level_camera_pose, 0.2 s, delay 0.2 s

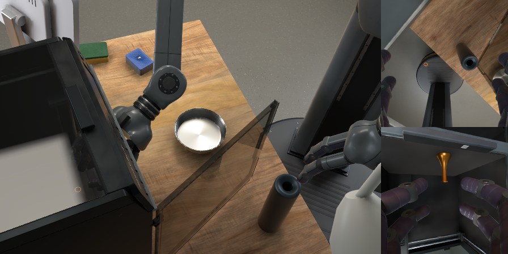R -156 939 520, -63 43 -65, 72 0 -70, 47, tips 22 -33 176, 22 33 176, -22 33 176, -22 -33 176. L 353 748 408, 0 100 0, -92 0 39, 151, tips 22 88 176, 22 -88 176, -22 -88 176, -22 88 176. Camera 1907, 6 82 57, 100 -7 0
R461735380437543435572500430047t500500500i500500500m500500500r500500500 L588687352500600500408500539151t500500500i500500500m500500500r500500500

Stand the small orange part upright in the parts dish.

R456739374437544436572500430034t500507500i500493500m500493500r500507500
